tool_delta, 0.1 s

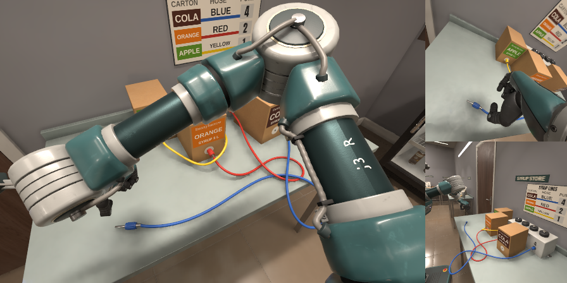R -216 386 234, -8 100 -1, -8 1 100, 18, tips 17 24 106, 17 70 107, 7 44 75, -10 40 66, -21 39 60. Base. Head -11 43. Camera 1407, 0 68 73, 100 0 0

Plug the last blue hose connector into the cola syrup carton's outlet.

R497499551500500500501t500500500m500500499r500500500l500500499 B500500500 E500500
